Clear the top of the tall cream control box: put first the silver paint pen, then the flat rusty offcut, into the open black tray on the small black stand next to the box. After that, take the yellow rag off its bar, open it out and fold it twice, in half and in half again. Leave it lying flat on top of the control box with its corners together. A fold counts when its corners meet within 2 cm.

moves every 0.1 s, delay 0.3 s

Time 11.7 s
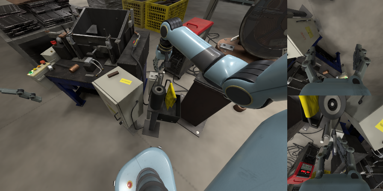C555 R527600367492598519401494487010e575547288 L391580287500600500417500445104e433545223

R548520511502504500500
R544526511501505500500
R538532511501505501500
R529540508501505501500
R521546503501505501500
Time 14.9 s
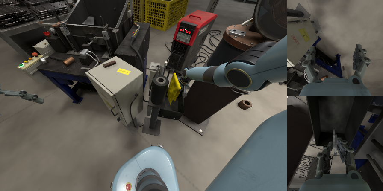C555 R564654366494598521400494503010e571543297 L392582287500600500417500445104e434545222

R501520499e501521500 L500520499e500521500
R501520499e500520500 L501520499e500521500
R500519500e501520500 L500520500e500520500
R500518500e501521499 L500519500e500520501
R500518500e502521499 L500518499e499520501
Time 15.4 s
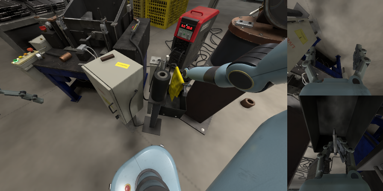C555 R565654366494598521400494503010e571545297 L392582286500600500417500445104e434547222

R500518500e502521499 L500518499e499521501
R501518499e503522498 L500518500e499521501
R501519499e501521499 L500519500e500521501
R500519500e501520500 L500519500e500520501
R499519500500500500500e501521500 L500519500e500521501
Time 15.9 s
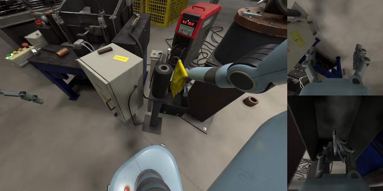C555 R565654366495598521400494503010e572544295 L392582286500600500417500445104e434546222

R500519500e502522499 L500519500e500521501
R500519500e502522499 L501520500e500522501
R500519500e502522499 L500520500e500522501
R500520500e502522499 L500520499e499522501
R500520500e502522499 L500519499e499522501
